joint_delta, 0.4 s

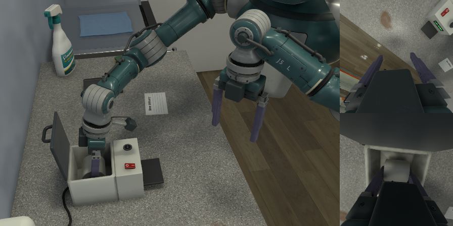R joints 51 31 -45 56 43 -83 58, 447 -307 966, 12 -12 -98, -71 -71 0, 60. L joints 78 5 -65 97 80 -115 87, 295 -2 1156, 0 0 -100, 0 -100 0, 80. Torso joints 712. Camera 838 197 1647, -64 -44 -63, -56 83 0

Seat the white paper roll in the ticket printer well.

R492484497459492537488494
